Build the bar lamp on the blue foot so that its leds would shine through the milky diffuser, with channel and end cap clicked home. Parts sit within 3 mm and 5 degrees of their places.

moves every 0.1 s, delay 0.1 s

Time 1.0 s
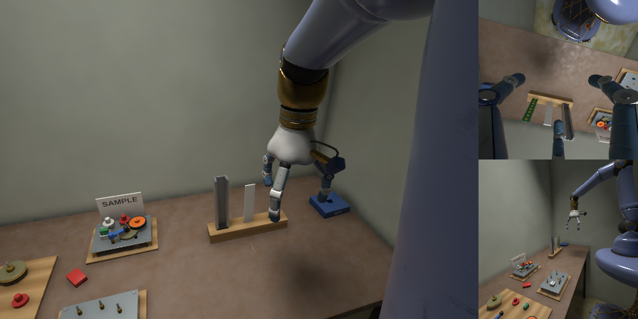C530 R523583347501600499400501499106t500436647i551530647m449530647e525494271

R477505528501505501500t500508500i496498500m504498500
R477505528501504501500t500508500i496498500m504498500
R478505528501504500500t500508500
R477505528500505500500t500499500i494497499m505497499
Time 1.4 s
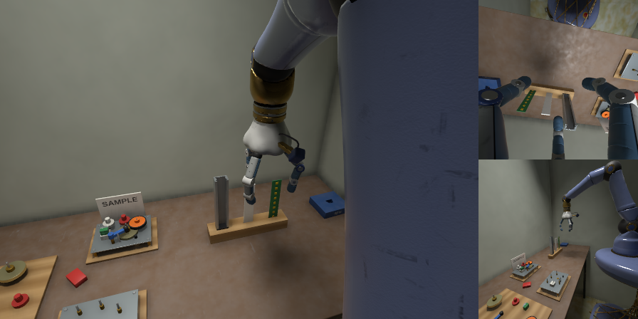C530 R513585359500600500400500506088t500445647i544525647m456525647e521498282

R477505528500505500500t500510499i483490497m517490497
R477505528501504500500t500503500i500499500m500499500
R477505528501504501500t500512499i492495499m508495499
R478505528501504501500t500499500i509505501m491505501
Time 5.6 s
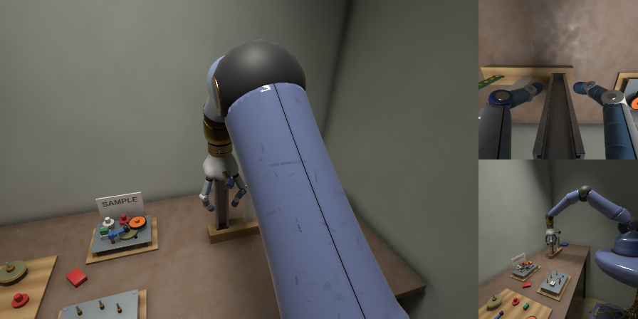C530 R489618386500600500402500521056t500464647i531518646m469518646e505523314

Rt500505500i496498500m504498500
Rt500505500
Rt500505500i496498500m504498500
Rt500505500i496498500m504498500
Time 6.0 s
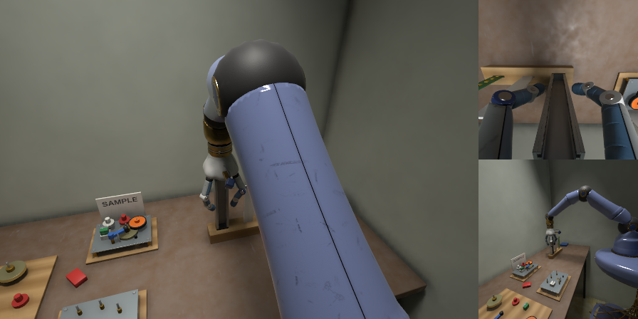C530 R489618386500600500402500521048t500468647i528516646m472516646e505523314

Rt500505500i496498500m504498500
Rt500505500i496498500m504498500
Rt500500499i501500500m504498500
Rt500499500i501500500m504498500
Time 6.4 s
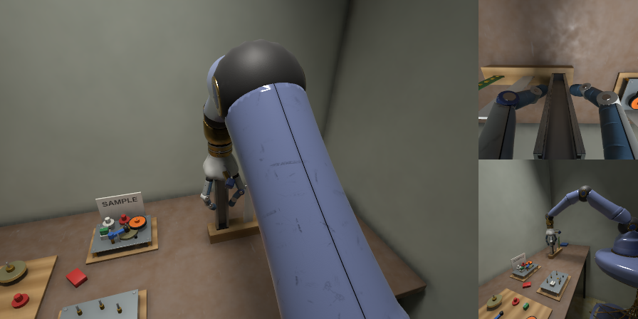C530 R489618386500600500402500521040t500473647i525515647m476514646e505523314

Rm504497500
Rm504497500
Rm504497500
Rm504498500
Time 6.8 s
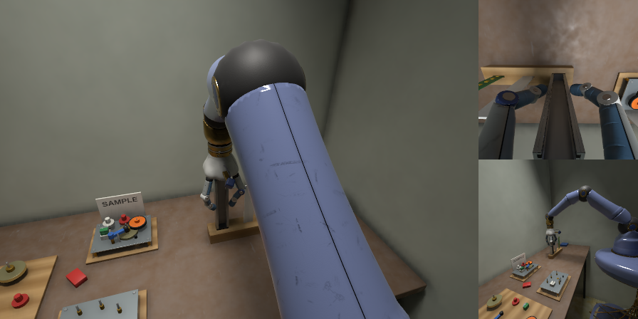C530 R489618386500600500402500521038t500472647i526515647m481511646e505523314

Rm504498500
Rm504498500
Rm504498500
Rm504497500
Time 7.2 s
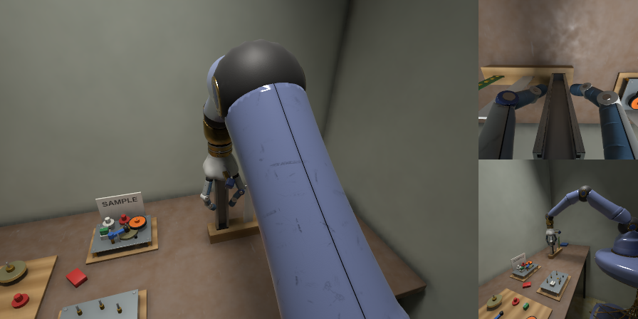C530 R489618386500600500402500521034t500471647i526515647m485509647e505523314

Rt500506498i494496498m506496497
Rt500513495i486491494m512493492
Rt500515494i483490492m514492490
Rt500516494i481488491m516491490
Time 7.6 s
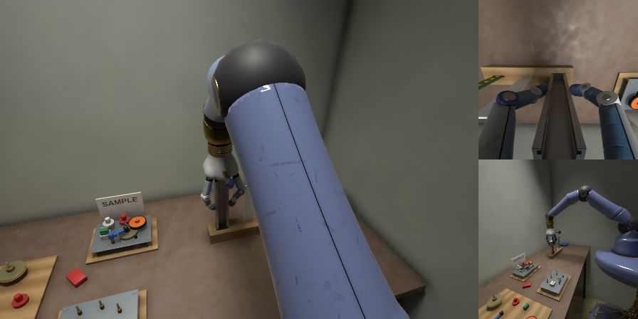C530 R489618386500600500402500521030t500473646i524514646m488507646e505523314

Rt500518492i478487489m518490488
hold
Rt500517493
Ri479486489
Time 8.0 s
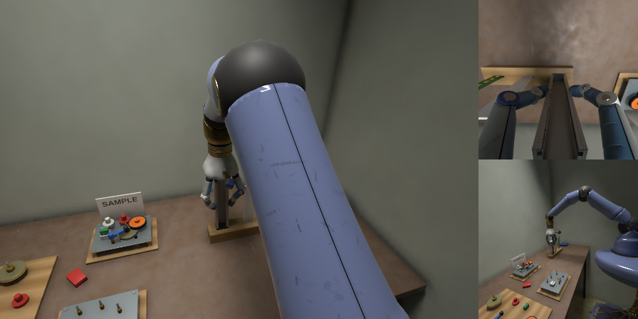C530 R489618386500600500402500521027t500475646i523515646m489507645e505523314

hold
R500498500
R500497500
R500494499i480485489m517490489
R500492499
R500491499
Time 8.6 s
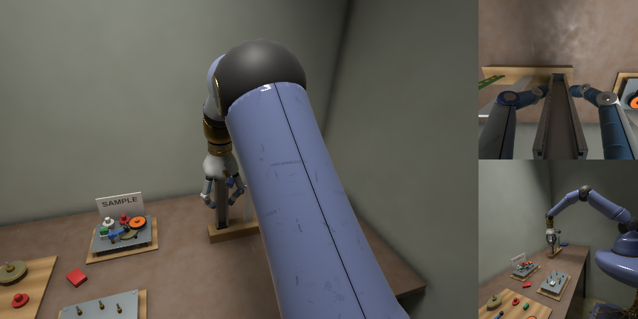C530 R489617386500600500402500521027t500475646i523515646m489507645e505522313

R500490500
R500489500t500520491i477483487m519488487
R500489500t500522489i474482484m522487484
R500489500t500525488i471480482m524486481
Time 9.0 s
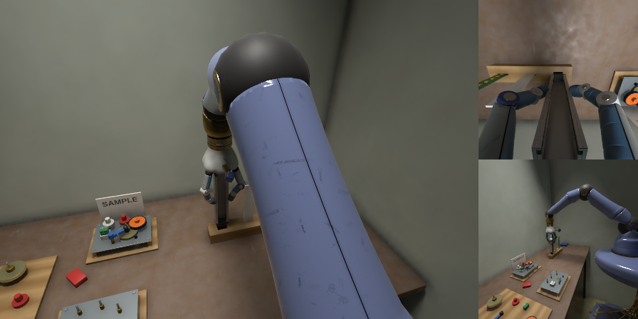C530 R489613386500600500402500521027t500475646i523514646m490506645e506521312

R500490500
R500490500t500524488m524486482
R500490499
R500490499
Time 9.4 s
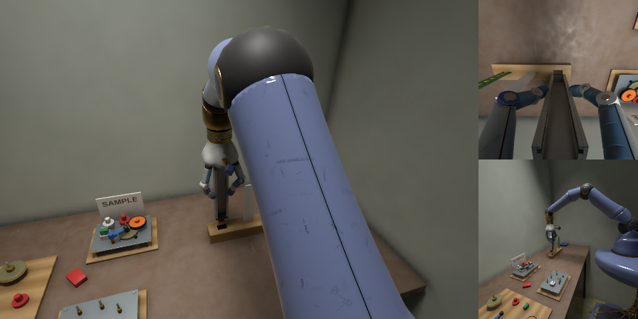C530 R489609386500600500402500521027t500475646i523514646m490506644e506520311

R500491500
R500494500
R500497500
hold
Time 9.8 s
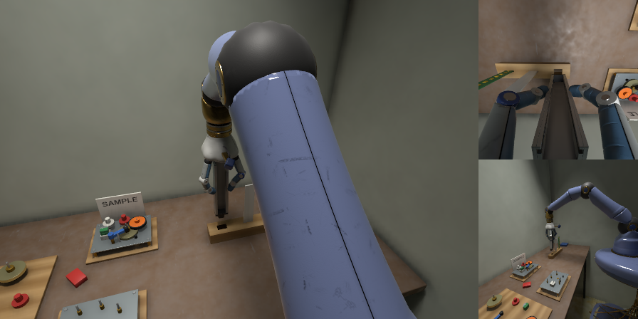C530 R489605386500600500402500521027t500475646i523514646m490506644e507519310

R501499500
Ri471479481m523486483
hold
R500499500
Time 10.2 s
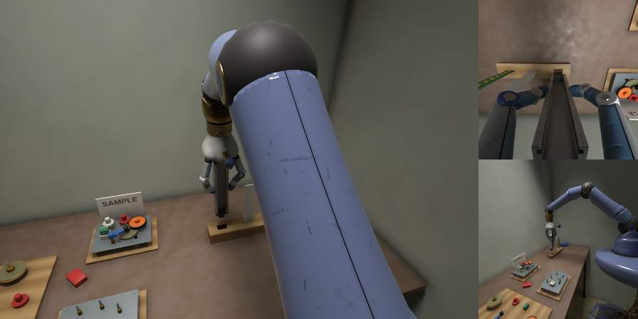C530 R489605386500600500402500521027t500475646i523514646m490506644e507519310

R500495500
R500490500499499500500
R500483500498498500500
R501479501498498499500
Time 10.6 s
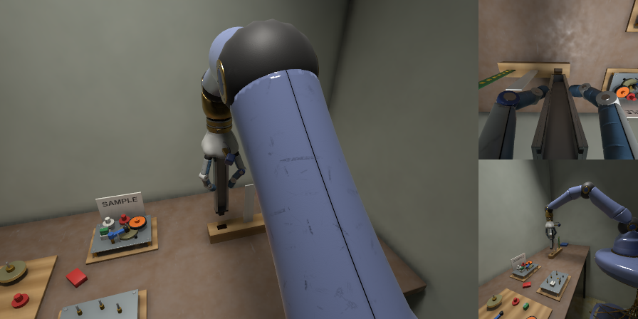C530 R489602386500600499402501520027t500475646i523514646m490506644e507518310

R501477500498498499500
R500476500498498500500
R500476500498498500500m522487484
R501477500498498499500
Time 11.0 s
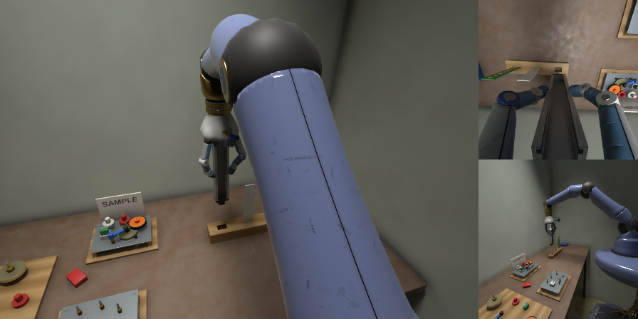C530 R489592386501600496402502517027t500475646i523514646m490506644e508518310

R500482500498499499500
R499489500
hold
R500498500
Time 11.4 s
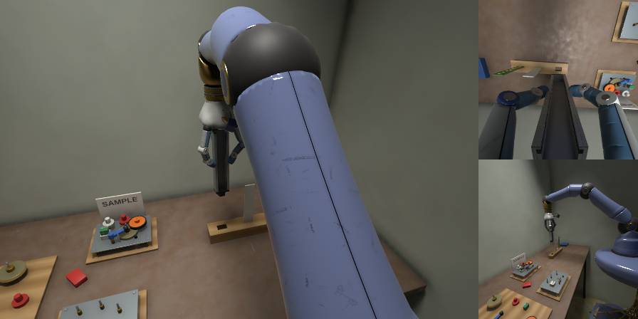C530 R489585386503600494401503516027t500475646i523514646m490506644e508519311

hold
hold
hold
R500494500e499495500
R500485500e499486500
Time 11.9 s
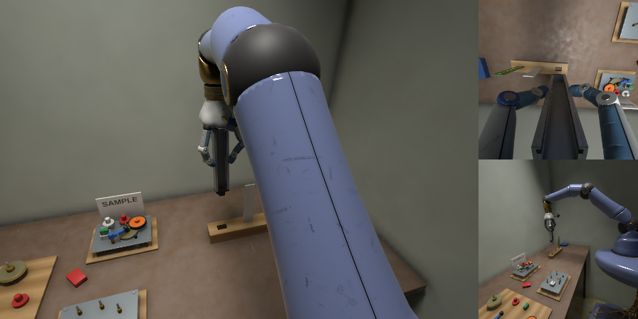C530 R489585386503600494401503516027t500475646i523514646m490506644e508519311

R500478500i472478481m521487485e499480500
R501476500e500479500
R501477500e500480500
R500481499e500481500
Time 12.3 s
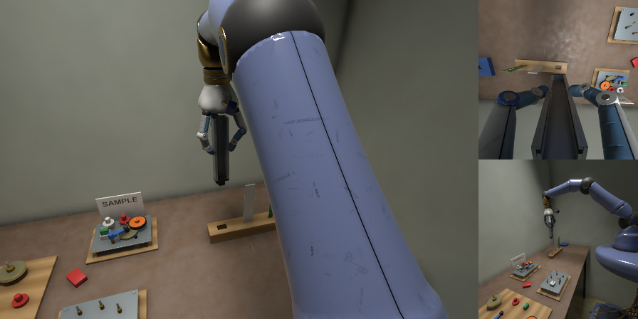C530 R489575386502600494401503516027t500475646i524514646m490506644e507512311

R500488499e500485501
Re500493501
hold
hold
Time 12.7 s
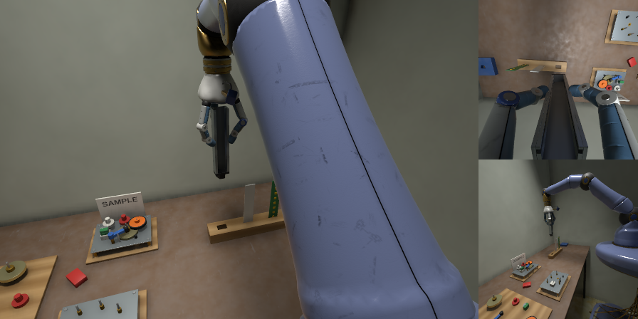C530 R489571386503600494401503516027t500475646i524514646m490506644e507505311

R500499500
hold
Rt500525487i471478480m520487486 B502497500
B508488500
B516475500
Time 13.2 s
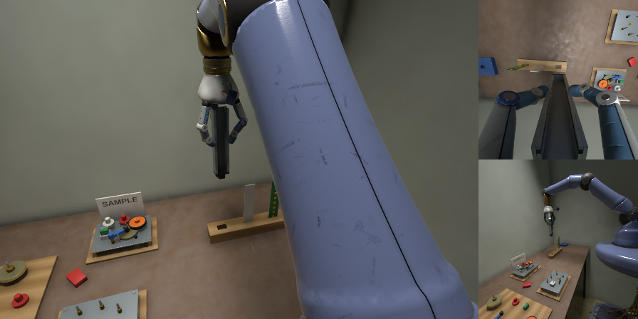C530 R490571386503600494401503516027t500475646i523514646m490506644e508506311

B523465500
B527458500
B529454500
B529454500
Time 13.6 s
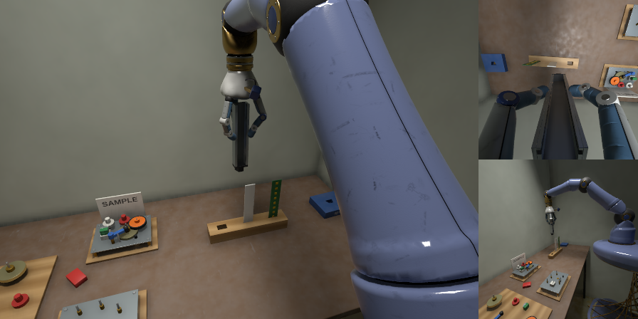C530 R504571397503600494401503516027t500475646i523514646m490506645e521506322

B526460500
B520469500
R498499498500499500500 B513480500
hold
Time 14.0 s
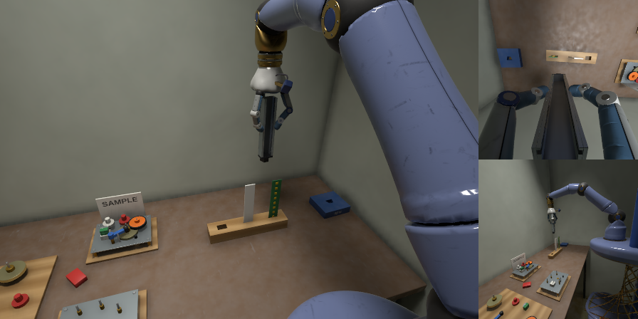C530 R520571409502600494401503516027t500475646i523514646m490506645e538506334

R499499499500500500500
hold
Ri471478479m520488487
R501499501
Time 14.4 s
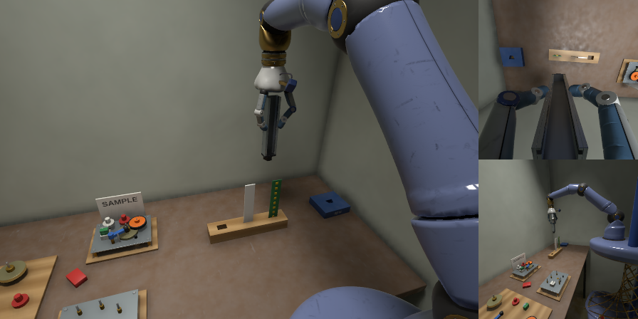C530 R522571410502600494401503515027t500475646i523514646m490506645e540506335

hold
hold
hold
R503500500
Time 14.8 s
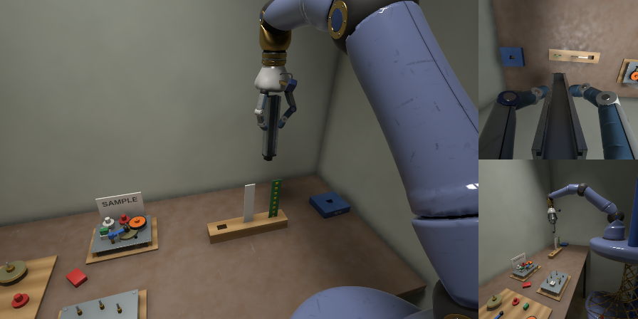C530 R522571411502600494401503516027t500475646i523514645m490506645e540506336

R507501500
R512503501
R518505502
R525506503
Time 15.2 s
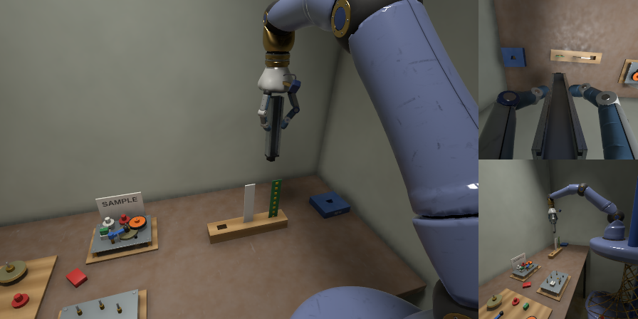C530 R525572411502600494401503515027t500475646i523514645m490506645e541505336

R530506503501500500500
R533508504
R535509504
R536510505
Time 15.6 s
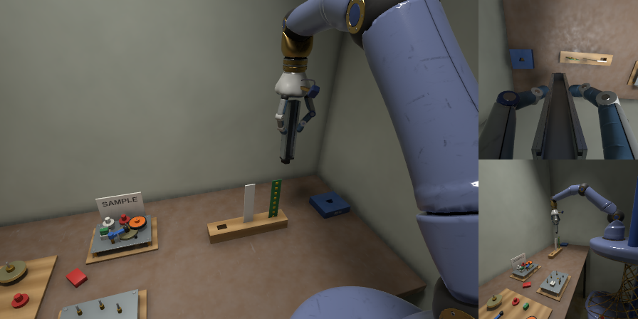C530 R537575413502600495401503515027t500475646i523514645m490506645e546505336

R535510504t501526487m519488487
R534513504501500500500
R533516504
R531518504
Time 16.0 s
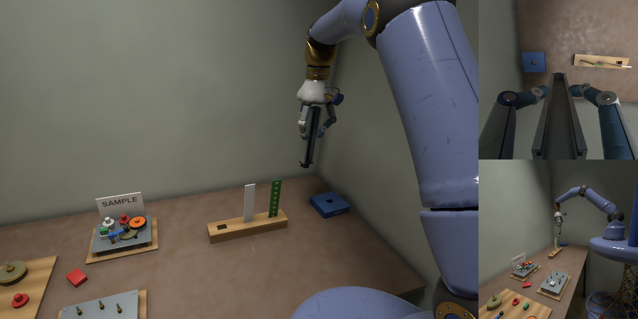C530 R553581416502600495401502516027t500475646i523514645m490506645e553506338

R529521504
R527523504501501500500
R526525504
R524526504
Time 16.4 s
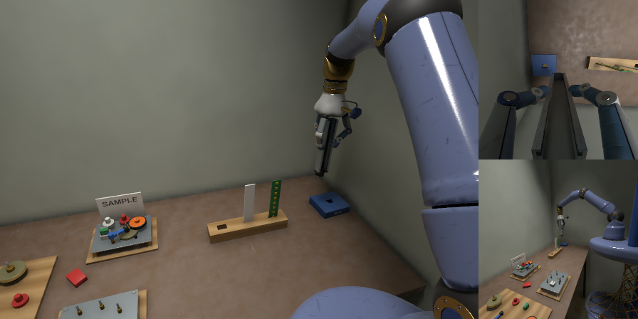C530 R566590418501600496401502516027t500475646i523514645m490506645e558509342

R521524504
R517520503
R514517502501500500500
R509511502
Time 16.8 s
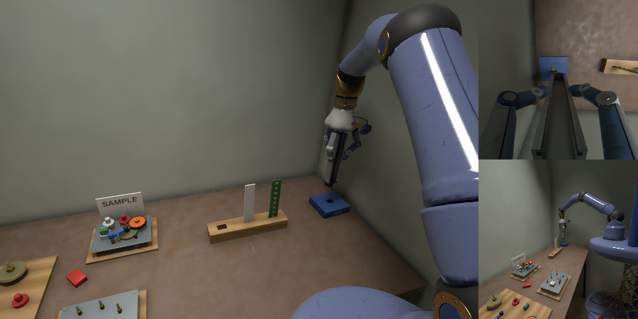C530 R575601420501600496401502516027t500475646i523514645m490506645e563514346

R505506500t501525487i470477479m518488488
R502502500
hold
hold
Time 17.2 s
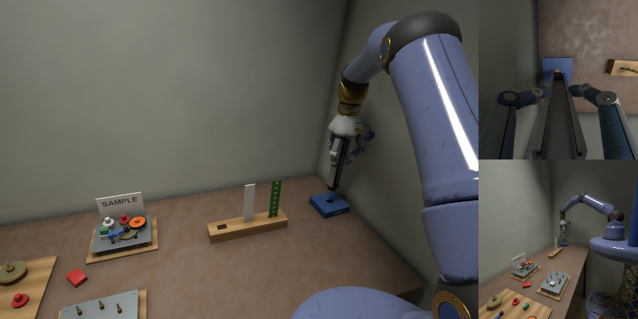C530 R578605421501600497401502516027t500475646i523514645m490506645e564516347

hold
R500501500
R500505500
R500509500
R501512500
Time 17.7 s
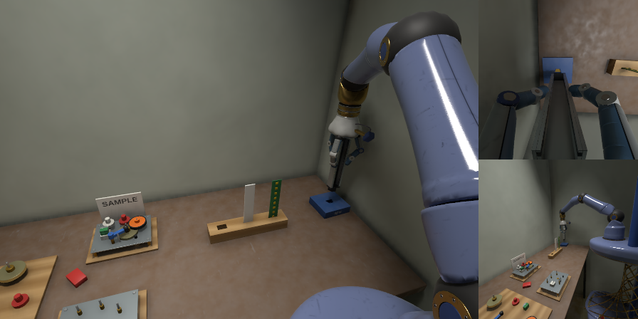C530 R578606421501600497401502516027t500475646i523514645m490506645e564516347

R501513500
R501513500501500500500
R501513500e497504503
R501512500
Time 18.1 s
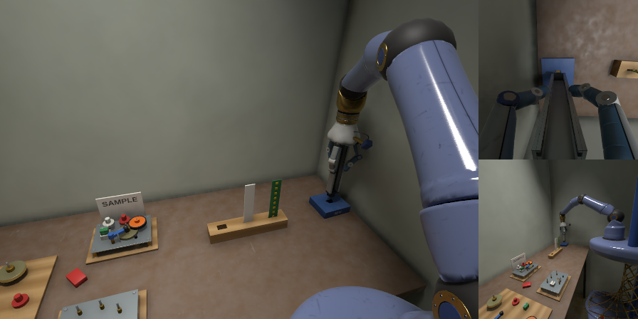C530 R578612421501600497401502516027t500475646i523514645m490506645e565518348

R500509501
R501506500
R500503500
hold
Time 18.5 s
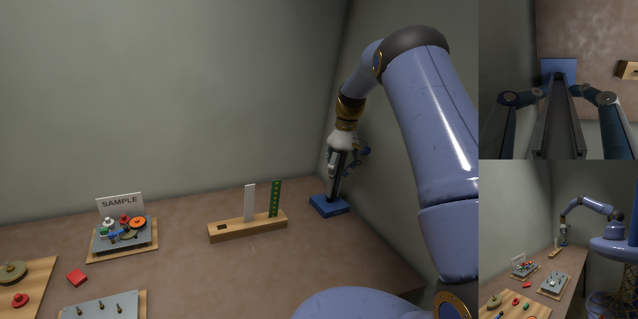C530 R578616421501600497401502516027t500475646i523514645m490506645e564520350

R500499500t501525487i470476478m518489488
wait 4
R500500500
R500501499
R500502499
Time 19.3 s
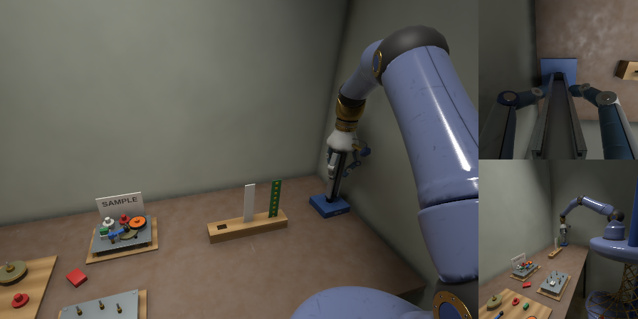C530 R578616421501600498401502516027t500475646i523514645m490506645e564521350

R500503500
R500503500
R500502500t501525487i471476478m517489489
R500502500
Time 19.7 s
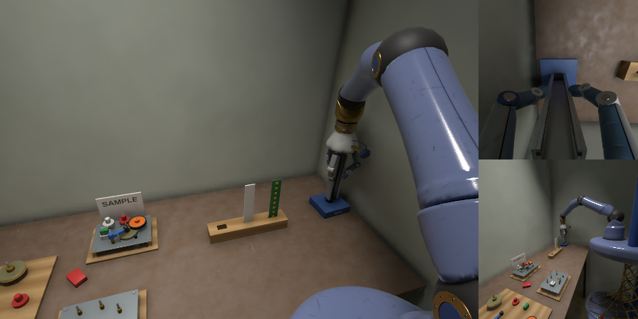C530 R578618421501600498401502516027t500475646i523514645m490506645e564521350

R500503500
R500503500
R500502500
hold
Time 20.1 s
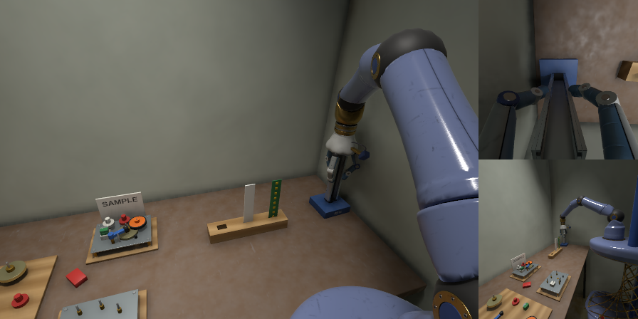C530 R578619421501600498401502516027t500475646i523514645m490506645e564522350

hold
R500500499
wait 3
R500500500
R500501500
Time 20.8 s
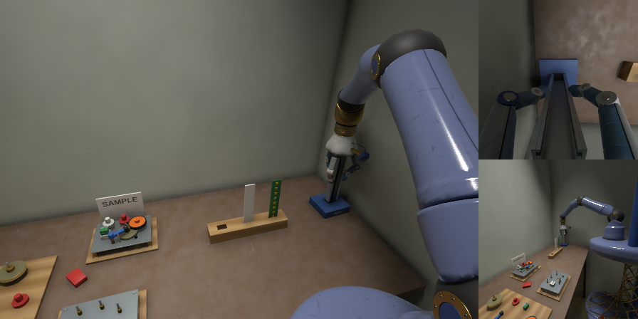C530 R578620421501600498401502516027t500475646i523514645m490506645e564522350

R500502500
R500502500
R500502500
R500503500
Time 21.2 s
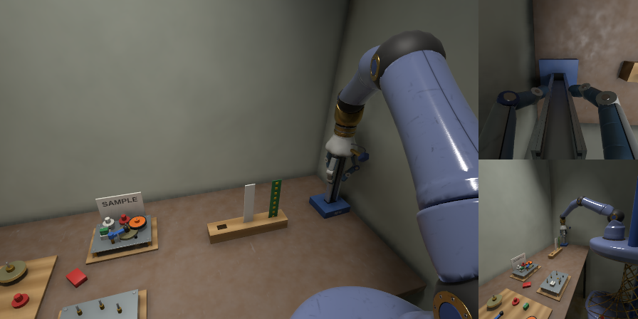C530 R578620421501600498401502516027t500475646i523514645m490506645e564522351

R500504500
R500505500
R501506500t501525487i472477479m516489490
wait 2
R500506500
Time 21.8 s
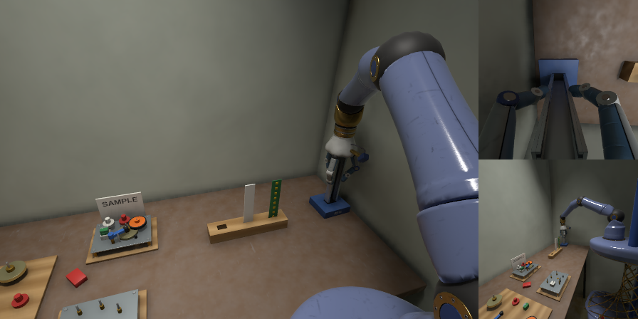C530 R578621421501600498401502516026t500475645i523514645m490506645e564523351

hold
hold
R501507500
hold
hold
R500508500
R500509500
Rt500524489i471483483m525485479
R500510500
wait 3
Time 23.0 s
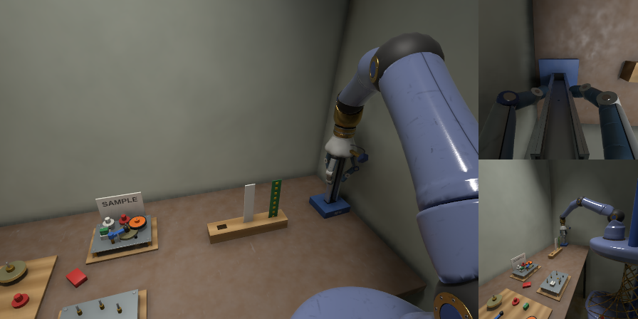C530 R578621421502600498401502516025t500475645i523515645m492506643e564523351

hold
R501508498
R501507498
R500506499
R500504499
R500503499
R500502499
R501501499
R501499499
R501498499
R500497499
R500496499
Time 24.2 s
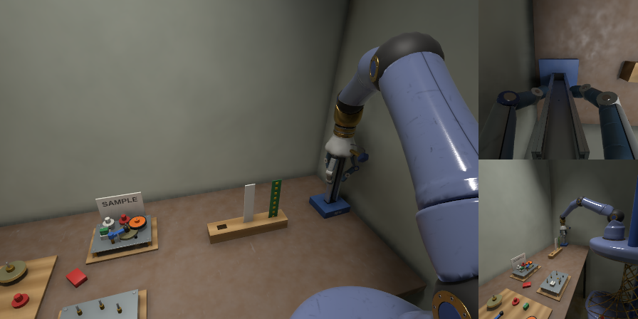C530 R578621421501600497401502516025t500475645i522515645m491506644e564523351

hold
R501496499
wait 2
R500498499t500512495i484490493m513492491
R500499499t500499500i499500500m501500500
Ri501500500m499500500
Rt500499500i501500500m499500500
R500500499t500499500i501500500m499501500
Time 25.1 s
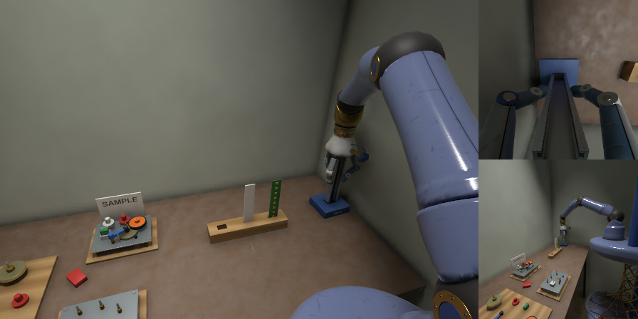C530 R578621421501600498401502516030t500473646i524516646m489507645e564522351

Rt500498500i502501500m498501500
Rt500493500i507503500m489506500
Rt500491500i508503500m481510500
Rt500494500i505501500m484508501
Rt500499501i501499501m491505502
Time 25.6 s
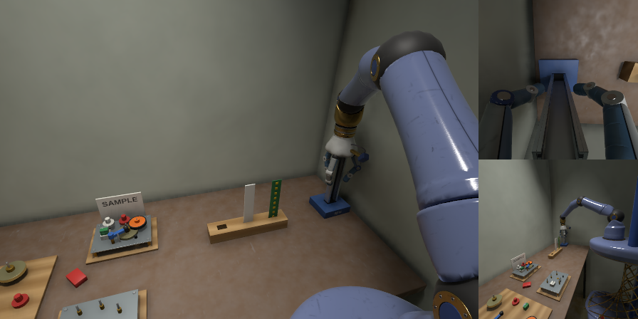C530 R578621421501600498401502516049t500466646i530519646m477514645e564522351

Rt500502501i498498501
Ri497498501
hold
hold
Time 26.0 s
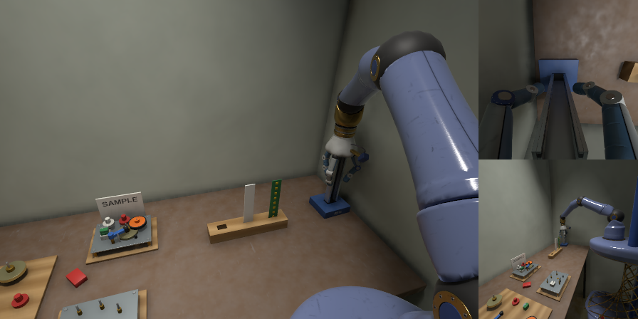C530 R578621421501600498401502516051t500467647i529517647m472517647e564522351

R500496500
R500491499
R500483499
R500477500
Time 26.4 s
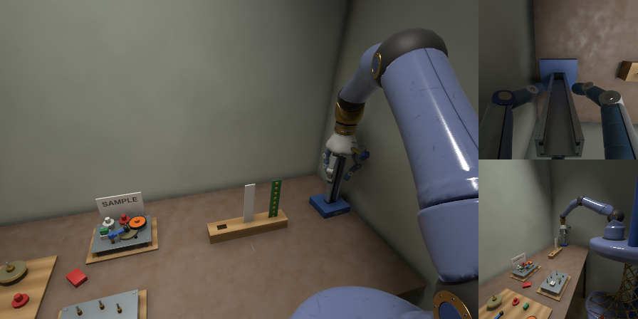C530 R578618421501600498401502516050t500467647i528517647m472517647e564521350

R500473500
R500474499
R500474499
R500475500
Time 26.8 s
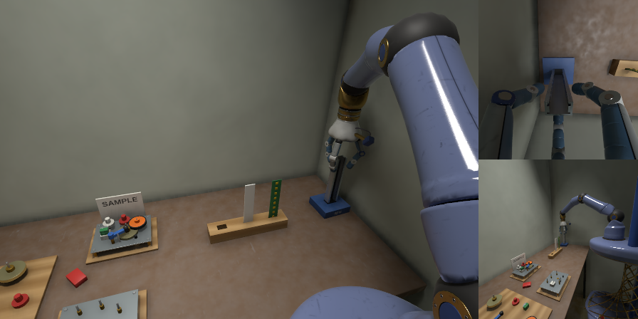C530 R578607421501600498401502516050t500467647i528517647m472517647e564516347

R500474500
R500475500
R500481499
R500489499
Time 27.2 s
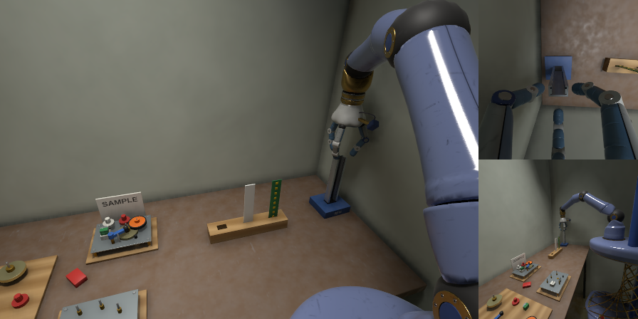C530 R578596421501600498401502516050t500467647i528517647m472517647e564513345

R500495500
hold
hold
R499500499t500504500i497498500m503498500
R497500499t500506500i495497500m504497500
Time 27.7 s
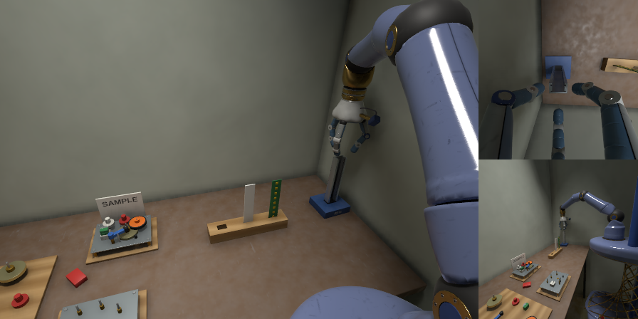C530 R578594421501600498401502516050t500467647i528517647m472517647e564512344

R495499498t500506500m504497500
R493499497t500506500i495497500m505497500
R491498496t500505500i495497500m505497500
R489498495t500503499i496498499m503498499
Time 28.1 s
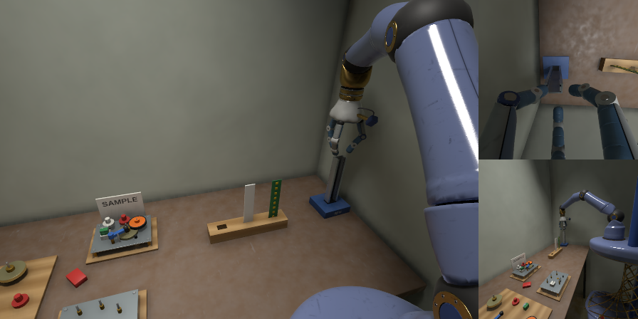C530 R576593419501600498401502516037t500474647i523514647m477513647e563511343

R486498495500503500500t500511496i487492494m513493494
R484498494500507500500t500501500i499499500m501499500
R482497493500510500500
R481497492500512500500
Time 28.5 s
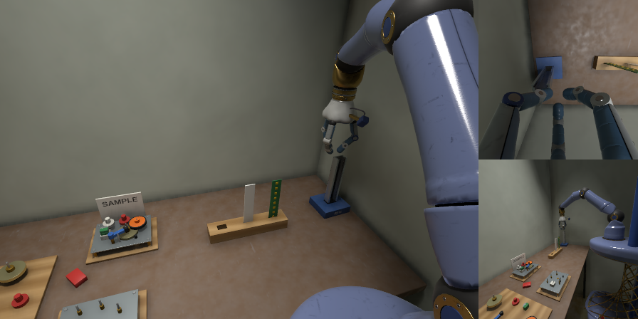C530 R569593417501600498403502523022t500481645i516509645m484509645e560508341

R480497492500513500500
R479498492500513500500
R480499492500513500500e485493492
R480499491500513500500e485494492
